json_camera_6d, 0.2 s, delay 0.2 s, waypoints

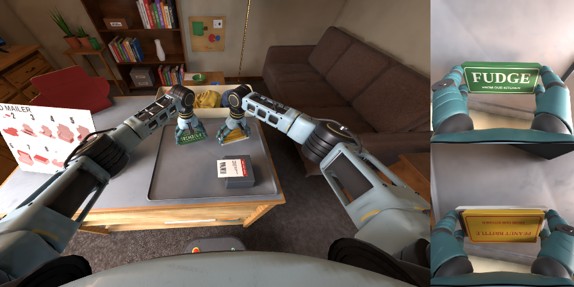R 88 -37 694, 0 60 80, -94 26 -20, 112, tips 19 -76 125, 19 76 125, -19 75 126, -19 -76 125. L -116 -36 688, 0 60 80, -95 25 -19, 112, tips 18 68 130, 19 -70 129, -19 -70 129, -19 68 130. Base. Head -3 53. Camera 1418, 0 -60 -80
{"right": {"position": [0.088, -0.037, 0.694], "rotation": [0.330, 0.755, -0.567, -0.944, 0.264, -0.197], "gripper": 0.112, "thumb": [0.019, -0.076, 0.125], "index": [0.019, 0.076, 0.125], "middle": [-0.019, 0.075, 0.126], "ring": [-0.019, -0.076, 0.125]}, "left": {"position": [-0.116, -0.036, 0.688], "rotation": [0.314, 0.758, -0.572, -0.950, 0.252, -0.186], "gripper": 0.112, "thumb": [0.018, 0.068, 0.130], "index": [0.019, -0.070, 0.129], "middle": [-0.019, -0.070, 0.129], "ring": [-0.019, 0.068, 0.130]}, "base": [0.000, 0.000, 0.000], "head": [-0.051, 0.919]}

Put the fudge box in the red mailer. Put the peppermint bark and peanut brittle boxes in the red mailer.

{"right": {"position": [0.092, -0.043, 0.653], "rotation": [0.335, 0.752, -0.567, -0.942, 0.265, -0.205], "gripper": 0.112, "thumb": [0.019, -0.065, 0.129], "index": [0.019, 0.058, 0.131], "middle": [-0.019, 0.055, 0.133], "ring": [-0.019, -0.053, 0.133]}, "left": {"position": [-0.120, -0.040, 0.646], "rotation": [0.335, 0.754, -0.565, -0.942, 0.264, -0.206], "gripper": 0.107, "thumb": [0.018, 0.053, 0.135], "index": [0.019, -0.047, 0.135], "middle": [-0.019, -0.045, 0.135], "ring": [-0.019, 0.046, 0.136]}, "base": [0.000, 0.000, 0.000], "head": [-0.034, 0.916]}
